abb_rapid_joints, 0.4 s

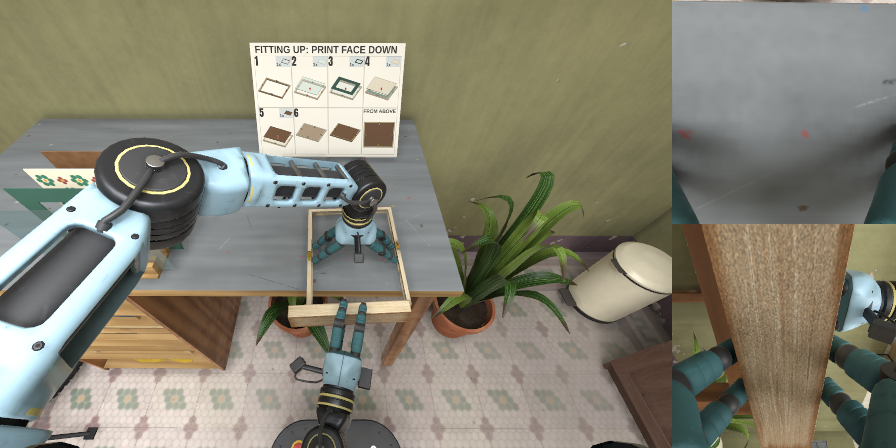R joints -15 9 -64 93 -101 -79 101, 342 -31 868, 98 -21 0, 0 0 100, 47, tips 18 -32 130, 19 31 130, -19 32 131, -19 -32 131. L joints 89 -3 -118 64 -78 66 154, 486 -38 862, 0 2 -100, 0 100 2, 112, tips 19 85 121, 19 -92 116, -19 -90 116, -19 87 120. Torso joints 735. Base. Head 0 51. Camera 126 2 1429, 62 0 -78, 0 -100 0
T_ROB_R: MoveAbsJ [-14.5,9.3,-64.5,93.3,-101.4,-78.9,101.3], vmax, fine, tool0;
T_ROB_R: g_MoveTo 47.3;
T_ROB_R: Set_thumb [17.6,-32.1,130.5];
T_ROB_R: Set_index [18.6,31.4,130.4];
T_ROB_R: Set_middle [-18.6,31.9,130.8];
T_ROB_R: Set_ring [-18.6,-31.7,130.6];
T_ROB_L: MoveAbsJ [89.3,-3.5,-118.2,63.7,-77.9,65.7,154.4], vmax, fine, tool0;
T_ROB_L: g_MoveTo 111.7;
T_ROB_L: Set_thumb [19.5,85.2,121.3];
T_ROB_L: Set_index [18.6,-91.8,115.6];
T_ROB_L: Set_middle [-18.6,-90.3,116.0];
T_ROB_L: Set_ring [-18.6,87.0,119.8];
Set_torso [735.1];
Set_base [0.0,0.0,0.0];
Set_head [-0.1,51.5];

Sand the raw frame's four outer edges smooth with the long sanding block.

T_ROB_R: MoveAbsJ [-15.0,12.9,-63.0,96.8,-100.2,-77.8,101.5], vmax, fine, tool0;
T_ROB_R: g_MoveTo 32.4;
T_ROB_R: Set_thumb [17.9,-9.3,124.6];
T_ROB_R: Set_index [18.6,-1.7,118.5];
T_ROB_R: Set_middle [-17.6,-2.7,118.7];
T_ROB_R: Set_ring [-17.6,2.7,118.4];
T_ROB_L: MoveAbsJ [88.7,-2.4,-118.2,64.6,-78.1,63.9,154.3], vmax, fine, tool0;
T_ROB_L: Set_thumb [19.6,100.3,103.2];
T_ROB_L: Set_index [18.6,-104.9,96.5];
T_ROB_L: Set_middle [-18.6,-118.0,70.9];
T_ROB_L: Set_ring [-18.6,104.5,96.8];
Set_base [0.1,0.1,0.0];
Set_head [-0.3,51.3];
